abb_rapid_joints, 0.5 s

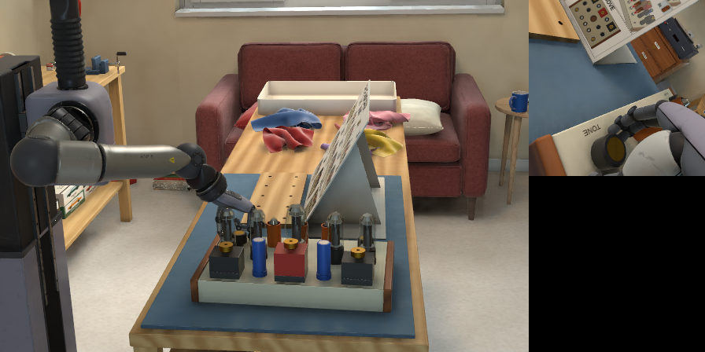R joints 137 79 36 128 -106 -46 34, 442 -200 67, -3 3 -100, 94 34 -2, 43, tips 12 12 104, 20 67 105, 5 67 105, -8 34 55. Torso joints 730. Base. Camera 707 -1753 718, -13 94 -31, 99 12 -3
MoveAbsJ [137.1,78.8,36.0,127.6,-105.5,-46.3,33.6], vmax, fine, tool0;
g_MoveTo 42.7;
Set_thumb [11.8,11.7,103.8];
Set_index [19.6,66.9,105.0];
Set_middle [5.0,67.1,104.7];
Set_ring [-8.3,33.8,54.7];
Set_torso [730.0];
Set_base [0.0,0.0,0.0];

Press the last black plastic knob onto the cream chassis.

MoveAbsJ [146.6,78.4,41.6,126.6,-92.8,-57.0,28.5], vmax, fine, tool0;
g_MoveTo 43.2;
Set_thumb [11.9,11.5,103.8];
Set_index [19.5,67.1,105.0];
Set_ring [-8.3,33.8,55.6];
Set_base [0.1,-0.2,0.0];
